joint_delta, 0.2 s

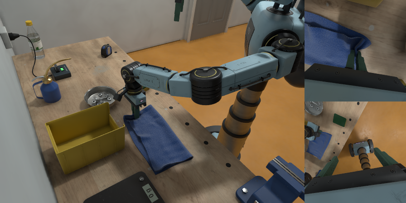R joints 126 1 -97 68 -54 98 -113, 418 48 1253, 0 0 -100, 0 -100 0, 110. L joints 82 43 -98 71 87 -82 74, 524 337 899, -8 7 -99, 70 -71 -11, 7. Torso joints 320. Camera 330 1015 1582, 14 -75 -65, -97 -22 5

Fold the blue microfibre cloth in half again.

R500499500498500501499500 L498499499497499501499499
